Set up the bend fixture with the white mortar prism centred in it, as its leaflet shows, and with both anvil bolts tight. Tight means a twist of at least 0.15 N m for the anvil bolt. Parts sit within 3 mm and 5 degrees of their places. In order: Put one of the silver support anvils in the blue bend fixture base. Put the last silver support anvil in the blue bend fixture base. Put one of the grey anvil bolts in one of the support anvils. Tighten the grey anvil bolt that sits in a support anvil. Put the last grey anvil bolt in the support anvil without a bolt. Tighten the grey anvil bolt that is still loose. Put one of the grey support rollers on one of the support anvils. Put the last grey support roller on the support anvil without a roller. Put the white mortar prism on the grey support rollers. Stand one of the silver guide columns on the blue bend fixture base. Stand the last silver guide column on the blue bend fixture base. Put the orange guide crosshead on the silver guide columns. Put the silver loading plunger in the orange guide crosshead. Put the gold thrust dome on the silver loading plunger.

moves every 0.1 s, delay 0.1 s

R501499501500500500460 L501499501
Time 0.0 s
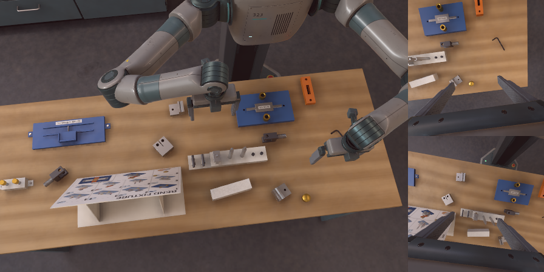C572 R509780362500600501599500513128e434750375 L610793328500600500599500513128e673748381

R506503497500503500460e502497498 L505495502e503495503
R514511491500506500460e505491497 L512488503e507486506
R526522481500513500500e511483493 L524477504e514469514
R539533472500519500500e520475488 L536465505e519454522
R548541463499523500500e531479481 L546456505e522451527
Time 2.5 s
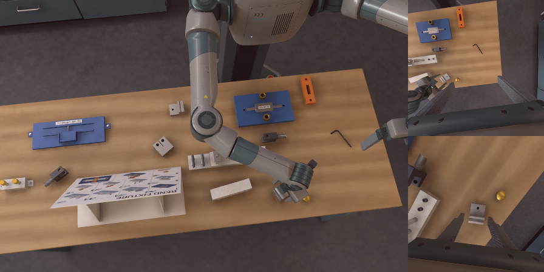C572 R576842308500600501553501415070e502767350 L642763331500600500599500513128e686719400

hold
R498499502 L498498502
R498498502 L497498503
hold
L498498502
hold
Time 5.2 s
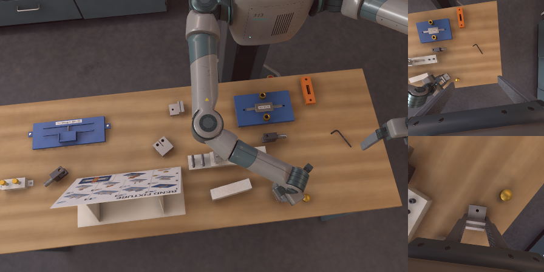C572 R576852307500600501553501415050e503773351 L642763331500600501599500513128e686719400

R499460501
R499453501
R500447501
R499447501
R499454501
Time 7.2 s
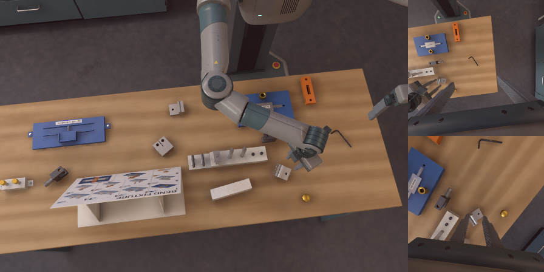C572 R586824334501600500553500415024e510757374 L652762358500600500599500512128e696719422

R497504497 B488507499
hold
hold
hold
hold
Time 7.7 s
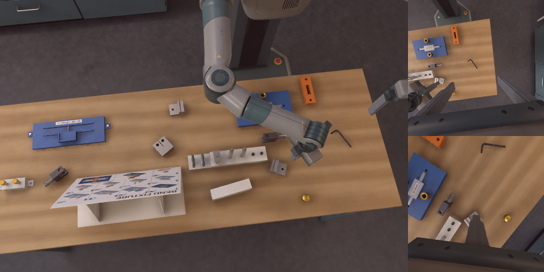C572 R586826337501600501552500415000e513758382 L652764360500600501599500511128e698719428

hold
hold
hold
hold
R493505499500511500540 L499499501
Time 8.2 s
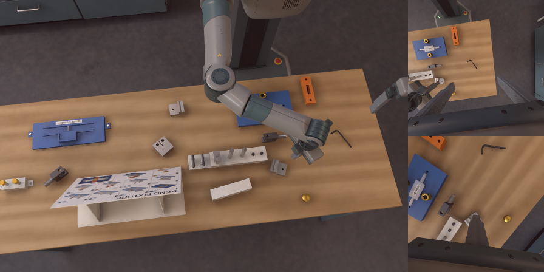C572 R587825338501600500552500415000e513758382 L653763361500600500599500512128e699719429

R487510498500522500540
R479518496500535500540
R474523494500543500533
R472527493500547500500
R472528492500547500500
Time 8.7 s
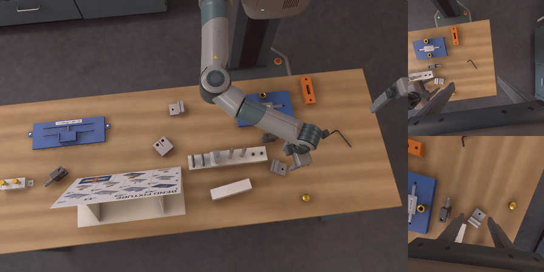C572 R581831336501600500518500402070e510761382 L653763362500600500599500512128e699719429

R478527494500538500500
R484524497500527500500
R492516499500515500500
R496508500
hold
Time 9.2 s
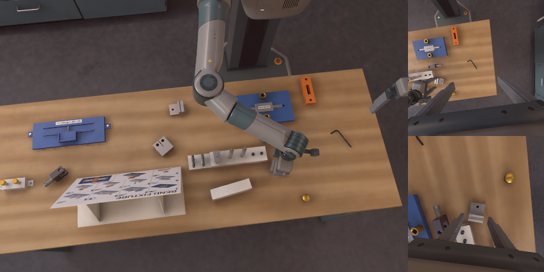C572 R574841334501600500475501403070e504767382 L653763361500600500599500512128e699719429

hold
hold
R500508501
R501518500
R501526499
R501528499499500500500
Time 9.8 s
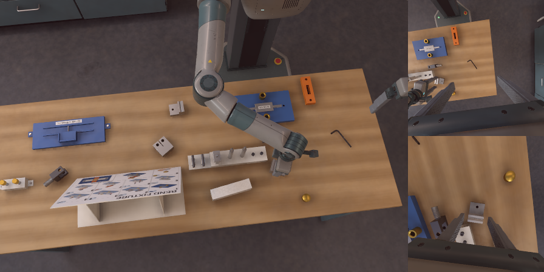C572 R574843333501600500474500404070e504768383 L653763362500600500599500512128e699719429

R500524500
R500518501
R499510501
hold
hold
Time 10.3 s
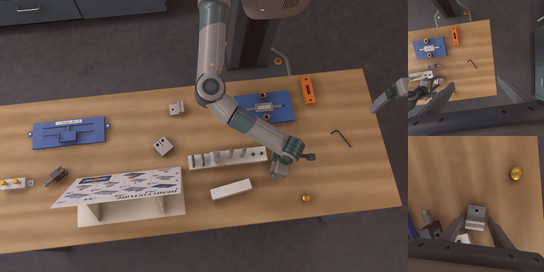C572 R574852333500600500474500404070e506773383 L653763361500600500599500512128e699719429

hold
R499499501500500500460
R499499501500500500460
R499499501500500500460
R500499501500500500490
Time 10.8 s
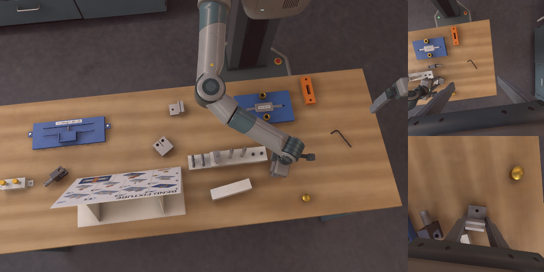C572 R574853333500600500474500404049e506774383 L653763361500600500599500512128e699719429

R500498501500500500490
R499495501500500500490
R499490501
R499481501
R500474501
R500478501
R500484501
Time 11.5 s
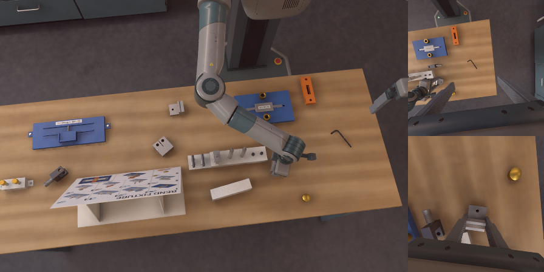C572 R574849333500600500474500404050e505772383 L653763361500600501599500512128e699719429

R499492501
hold
hold
hold
R500490510500499500500
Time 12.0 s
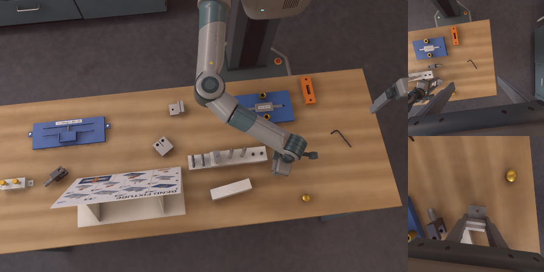C572 R574846333500600500474500404050e505770383 L653763361500600501599500512128e699719429

R501481520500497500500
R503468535500495500500
R504458546500493500500
R504450555500491500500
R505449560501490500500
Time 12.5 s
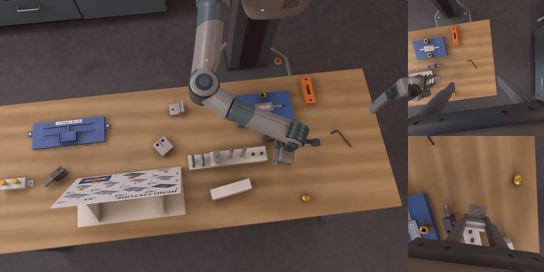C572 R575837343500600499479499402050e500766383 L653763361500600501599500512128e699719429

R505455566501489500500
R506467572501488500500 L499499501
R506487576501488501500
R507505577501488501500e499503500
R506524573501488501500e504513499
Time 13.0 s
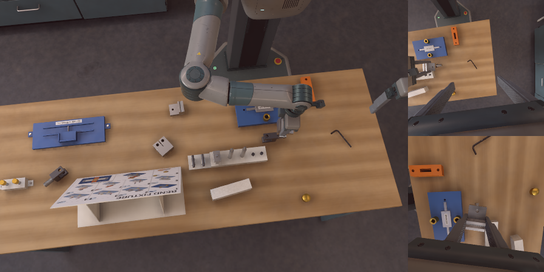C572 R578824370500600499494499400050e494758384 L653763361500600501599500512128e699719429

R506535568501489500500
R505540562501490500500
R505539555501491500500
R503533542501493500500
R502526528
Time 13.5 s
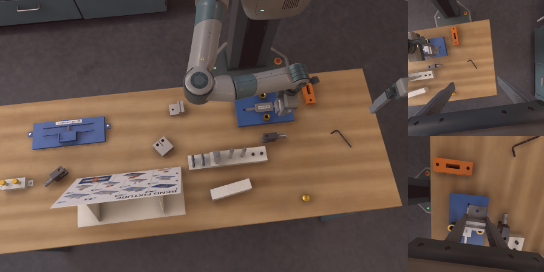C572 R580838394499600499509499400050e496765383 L653763361500600501599500512128e698719429

R501516514
hold
hold
hold
hold
